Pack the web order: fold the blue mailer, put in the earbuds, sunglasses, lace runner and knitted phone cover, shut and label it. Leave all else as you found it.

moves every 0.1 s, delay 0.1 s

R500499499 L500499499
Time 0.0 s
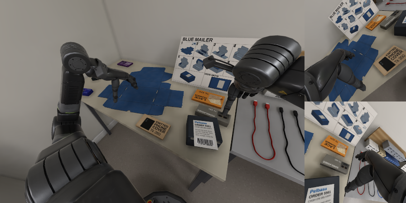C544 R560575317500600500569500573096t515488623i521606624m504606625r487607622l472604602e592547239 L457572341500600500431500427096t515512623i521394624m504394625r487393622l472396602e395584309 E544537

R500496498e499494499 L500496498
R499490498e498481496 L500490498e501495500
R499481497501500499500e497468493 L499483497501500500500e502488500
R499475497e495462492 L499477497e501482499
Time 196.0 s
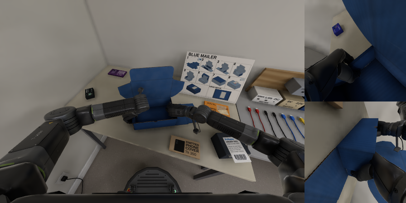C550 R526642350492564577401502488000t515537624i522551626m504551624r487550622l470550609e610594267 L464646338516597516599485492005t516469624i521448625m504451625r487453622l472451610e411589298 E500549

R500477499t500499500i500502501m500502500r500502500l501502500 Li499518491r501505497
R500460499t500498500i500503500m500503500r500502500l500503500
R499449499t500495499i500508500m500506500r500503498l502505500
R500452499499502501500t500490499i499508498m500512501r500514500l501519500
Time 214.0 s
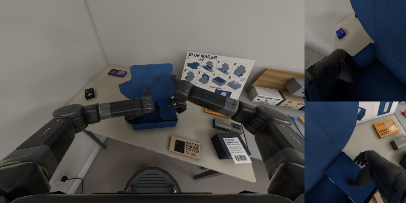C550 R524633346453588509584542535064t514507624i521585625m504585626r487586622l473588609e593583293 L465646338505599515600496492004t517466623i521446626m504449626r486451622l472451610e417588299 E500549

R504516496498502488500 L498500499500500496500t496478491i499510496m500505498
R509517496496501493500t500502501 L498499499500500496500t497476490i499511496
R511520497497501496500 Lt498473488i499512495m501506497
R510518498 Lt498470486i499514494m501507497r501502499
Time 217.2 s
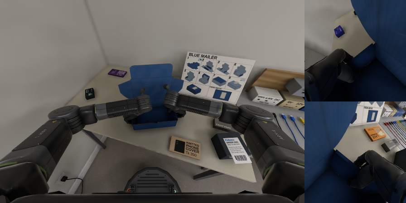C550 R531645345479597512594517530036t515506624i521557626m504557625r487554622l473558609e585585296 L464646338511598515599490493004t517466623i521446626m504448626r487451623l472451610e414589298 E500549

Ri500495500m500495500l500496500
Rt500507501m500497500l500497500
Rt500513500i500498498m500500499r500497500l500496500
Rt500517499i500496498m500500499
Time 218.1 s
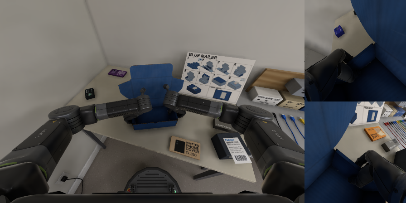C550 R530645345479597512594517530022t515515625i521551625m504553624r487548622l473550609e585585296 L465646338511598515599490492004t517467623i522446626m504449626r486452622l472451610e414589298 E500549

hold
Li498513495m500508496r500502499
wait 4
Rt500513498i500494497m500499499
Rt501518497i500492496m500498499
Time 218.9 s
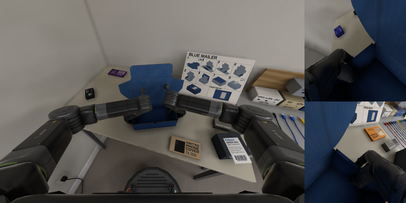C550 R530645345479597512594517529022t515515625i520551625m504553624r487548622l473550609e585585296 L465646338511598515599490492004t517466623i522446626m504449626r486452622l472451610e414589298 E500549

Ri500491496
Rt501522496i499486495m500494499r500499500l500499500
hold
Rt500521496
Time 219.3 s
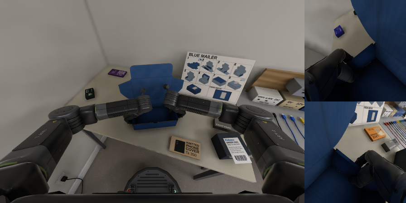C550 R530645345479597512594517529019t516516624i522551625m504550623r487548622l473550609e585585296 L465646338511598515599490492004t517466623i522447626m504449626r486452622l472451610e414589298 E500549

Rt500522496
hold
hold
hold
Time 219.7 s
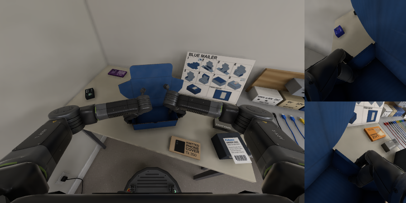C550 R531644345479597512594517529016t516517624i523549625m504547624r487547622l473549609e585585296 L465646338511598515599490492004t517466623i522446626m504449626r486452622l472451610e414589298 E500549

hold
hold
Rt500525494i496485493m501497498
Rt501534490i496480490m501494497
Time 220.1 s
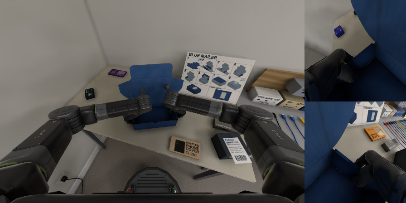C550 R531644345479597512594517529016t516517624i523549625m504547624r487547622l473549609e585585296 L465646338511598515599490492004t517466623i522446626m504449626r486452622l472451610e414589298 E500549

Rt502535490i495479490
Rt502537489i495478489m501491497 Lt499471486i499512495m501506497
Rt502529490i497479488m501491496 Lt500469485i498513495m501507497
Lt499475489i499510496m500505498r501501500
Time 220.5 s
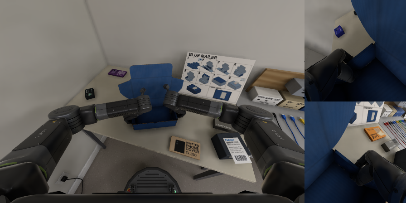C550 R531645345479597512594517529004t515527623i521546624m504544623r487547622l473549609e585585296 L464646338511598515599490492004t517466623i522446626m504449626r486452622l472451610e414589298 E500549

Rm502492496 Lt499478491
Rt502523493i498483491m502494497
Rt501520494i498484492 Li498510496r500502499
hold
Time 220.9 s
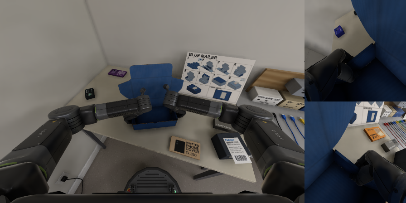C550 R531645345479597512594516529004t515526624i521546624m503544623r487547622l473549609e585585296 L464646338511598515599490493004t517466623i523446626m503448627r487451623l472451610e414589298 E500549

hold
R499501499t501516496i499490495m502495497
R499504499t500513497i499492496m501496498
R499506499t500513498m500497499
R499507499m499498499
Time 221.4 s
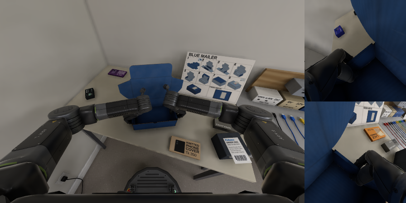C550 R531645346479597512594516529005t516525624i524546624m505544623r487547622l473549609e585585296 L464646338511598515599490492004t517466623i521446626m503448627r486451623l472451610e414589298 E500549

R500509499m501497498 L500500500
R500511498t500513497i498492497
R501513498t501514496i499493497m501499500
R501515499t500513497
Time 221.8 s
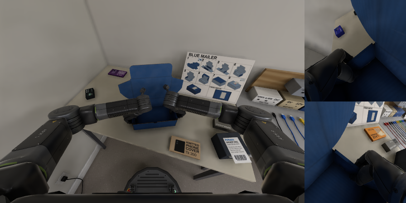C550 R531645346479597513594516529005t516525624i521546624m504544623r487547622l473549609e585586296 L464646338511598515599490492004t517466623i521446626m503448627r486451622l472451610e414589299 E500549

R502516499i499493497
R502517499t500512498i498494498 Lt499475489i499512495m501506497
Lt500472487i499513495m501507497r501502499
Lt500469485i499515494m501508496r501503499
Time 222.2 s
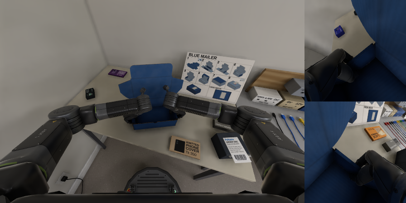C550 R531646347479597513594516530005t516526624i521547625m505545624r487547622l473549609e585587297 L465646339511598516599490492004t517466623i521446626m503449626r486451622l472451610e415589299 E500549

hold
Rt500511498 Li499514494
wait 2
R501506498t500506499i500497499m500499500 Lt499484494i498507497m501504498r500501499
R501498498t500501500i500501500m500499500 Lt499500500i499500500m500500501r500499500
R500497499t500499500m500501500r500501500l500501500 Lt500501500i500499500m500499500l500499500
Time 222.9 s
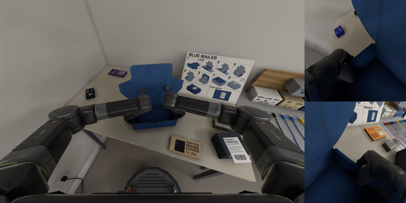C550 R531646347480597513594516529006t517526624i521547625m505545624r487547622l473549609e585586297 L465646338511598516599490492004t517466623i523446626m503449626r487452622l472451610e415589299 E500549

R501495499t500498500i500501500m500501499r500502500l500502500 L500496500t500501500i501498500m500498500r500498500l500498500
R500483498t500498500i500502501m500502499r500503500l500503500e504491503 L500484499t500501500i500498500m500498499r500497500l500497500e498491504
R500470498500500502500t500498500i500506502m500503500r500504500l500504500e506485504 L500471499t500502500i500497500m500497500r500497500l500496500e496486506
R501463499500500505500t499494500i500514501m500514501r500512500l499512500 L499463499501500496500t499508500i500487500m499486501r500490500l500490500e490484504
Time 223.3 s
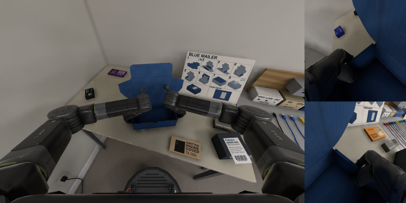C550 R531643345479597512594516529010t517523624i521548625m505547624r487549622l473551609e585585296 L464644337511598515599490492009t517469623i523443626m503447626r487450622l472449610e413587299 E500549

R504464500499500509500t499490500i500523500m500519501r500522500l500522500 L497464498501500492500t498513501i499485500m500482500r500481500l499480500e482486500
R506469500498500512500t499486500i500522499m500521500r500525500l499520501 L494469499501500487500t498516501i499484499m501481499r500476500l500480500
R506473500498500515500t499491500i500517499l500515500 L493474499502500484500i499489499r501484499l500486500
R506477500498500517500t499497500m499512500l500509499 L493477499502500483500t500505500m501493499r501491499l501489499
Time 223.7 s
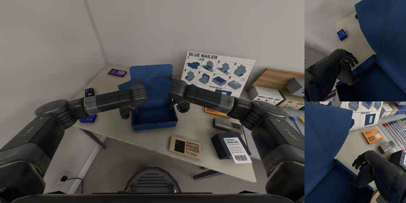C550 R532629345469594511592527529039t516513624i521569626m505566625r487570622l473571610e592579295 L464630337521596517598480492038t515481624i522429626m503429626r487431622l471430610e407581299 E500549

R506480500498500516500t500502500 L493480498502500485500t500499500
R505487500499500510500t500504500 L496486498501500490500r500498500
R502494499t500504500l500501500
Rt500504500
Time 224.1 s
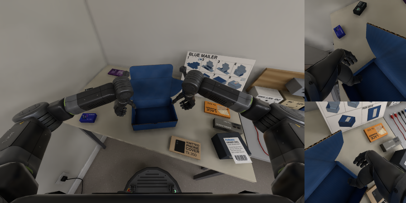C550 R533621346450586509585546528051t515511624i521577625m504577625r487578622l473580609e600577290 L462622337540590519592461492048t515485624i521422625m504422625r488422622l472420609e397580294 E500549

Rt500503500
hold
L493500499501508501500t500505500i500494500m500495500r500494500l500495500
L481500500502523504500t500511500i500489500m500489500r500488500l501492500
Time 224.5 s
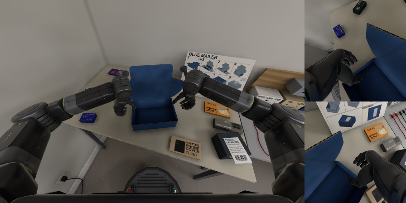C550 R533621345450586509584546528048t515515624i521577625m504578625r487578622l473580609e600577290 L462622337541589519591460492047t515484624i521422625m504422625r487422622l472420609e397580294 E500549

L471501501502535506500t500516500i500485500m500484500r500484500l500488499e466483480
L468501500502539506500t500518500i500487500m500483500r500483500l500488497e464481476
L469501500502540506500t500517499i500486500m500483500r500484500l500487495e465482473
L470502500502540506500t500512499m500488500r500491500l500490495e468484472
